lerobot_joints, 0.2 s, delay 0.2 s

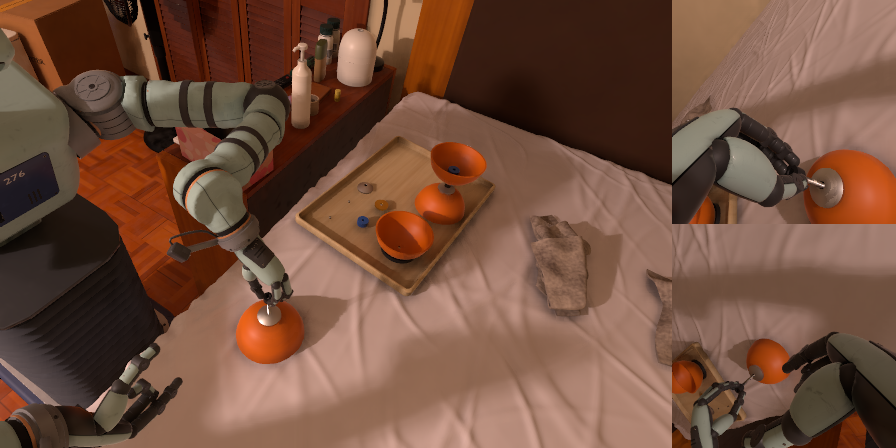R joints 78 56 -30 99 -99 82 -66, 600 -53 203, 0 100 0, 18 0 -98, 45, tips 13 0 105, 13 78 106, 5 37 63. L joints 99 63 -62 114 93 -107 111, 603 137 121, 0 0 -100, -100 -9 0, 8, tips 14 -28 104, 18 -49 105, 3 -49 105. Torso joints 81. Base. Camera 837 -127 687, -29 61 -74, 85 52 9
{"right_j1.pos": 78.2, "right_j2.pos": 55.9, "right_j3.pos": -30.4, "right_j4.pos": 98.8, "right_j5.pos": -99.0, "right_j6.pos": 81.7, "right_j7.pos": -66.3, "right_grip.pos": 56, "right_thumb_x.pos": 13.0, "right_thumb_y.pos": -0.2, "right_thumb_z.pos": 104.7, "right_index_x.pos": 13.1, "right_index_y.pos": 78.4, "right_index_z.pos": 105.9, "right_middle_x.pos": 5.0, "right_middle_y.pos": 36.7, "right_middle_z.pos": 62.5, "left_j1.pos": 99.4, "left_j2.pos": 62.5, "left_j3.pos": -62.1, "left_j4.pos": 113.5, "left_j5.pos": 92.8, "left_j6.pos": -106.6, "left_j7.pos": 111.2, "left_grip.pos": 10, "left_thumb_x.pos": 14.0, "left_thumb_y.pos": -28.2, "left_thumb_z.pos": 104.2, "left_index_x.pos": 17.6, "left_index_y.pos": -49.1, "left_index_z.pos": 105.4, "left_middle_x.pos": 3.5, "left_middle_y.pos": -49.3, "left_middle_z.pos": 105.0, "t1.pos": 80.5, "forward.pos": 0.0, "left.pos": 0.0, "turn_left.pos": 0.0}

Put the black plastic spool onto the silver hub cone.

{"right_j1.pos": 78.2, "right_j2.pos": 55.9, "right_j3.pos": -30.4, "right_j4.pos": 98.8, "right_j5.pos": -99.0, "right_j6.pos": 81.7, "right_j7.pos": -66.3, "right_grip.pos": 56, "right_thumb_x.pos": 13.0, "right_thumb_y.pos": 0.5, "right_thumb_z.pos": 104.7, "right_index_x.pos": 13.1, "right_index_y.pos": 78.6, "right_index_z.pos": 105.8, "right_middle_x.pos": 5.0, "right_middle_y.pos": 36.7, "right_middle_z.pos": 62.8, "left_j1.pos": 99.1, "left_j2.pos": 62.5, "left_j3.pos": -62.2, "left_j4.pos": 113.8, "left_j5.pos": 92.4, "left_j6.pos": -106.5, "left_j7.pos": 111.5, "left_grip.pos": 0, "left_thumb_x.pos": 13.5, "left_thumb_y.pos": -35.5, "left_thumb_z.pos": 101.9, "left_index_x.pos": 17.6, "left_index_y.pos": -44.2, "left_index_z.pos": 103.5, "left_middle_x.pos": 3.9, "left_middle_y.pos": -46.2, "left_middle_z.pos": 103.8, "t1.pos": 80.5, "forward.pos": 0.0, "left.pos": 0.1, "turn_left.pos": 0.0}
